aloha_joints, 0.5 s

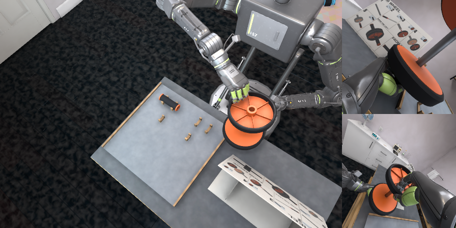R joints 116 28 -99 102 118 -34 -8, 435 83 286, 10 30 -95, 21 93 31, 3, tips 16 36 125, 23 56 125, 8 52 124, -12 53 120, -27 62 109. L joints -5 34 -30 125 -41 -42 149, 474 156 67, 75 -63 -17, -65 -76 -3, 26, tips 15 -26 124, 21 -66 125, 4 -66 125, -13 -66 122, -28 -63 109. Torso joints 378. Base. Camera 941 250 1156, -30 -34 -89, -62 78 -8
[-0.088, 0.594, -0.515, 2.176, -0.721, -0.738, 2.607, 0.27, 0.015, -0.026, 0.124, 0.021, -0.066, 0.125, 0.004, -0.066, 0.125, -0.013, -0.066, 0.122, -0.028, -0.063, 0.109, 2.016, 0.485, -1.724, 1.787, 2.052, -0.587, -0.138, 0.03, 0.016, 0.036, 0.125, 0.023, 0.056, 0.125, 0.008, 0.052, 0.124, -0.012, 0.053, 0.120, -0.027, 0.062, 0.109, 0.378, 0.000, 0.000, 0.000]

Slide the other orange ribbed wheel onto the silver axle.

[-0.088, 0.595, -0.516, 2.174, -0.720, -0.738, 2.606, 0.11, 0.015, -0.058, 0.112, 0.020, -0.046, 0.118, 0.004, -0.055, 0.121, -0.012, -0.061, 0.120, -0.028, -0.063, 0.109, 1.998, 0.489, -1.741, 1.805, 2.023, -0.559, -0.128, 0.00, 0.018, 0.067, 0.110, 0.020, 0.039, 0.117, 0.005, 0.040, 0.118, -0.012, 0.049, 0.118, -0.027, 0.062, 0.109, 0.378, 0.000, 0.000, 0.000]
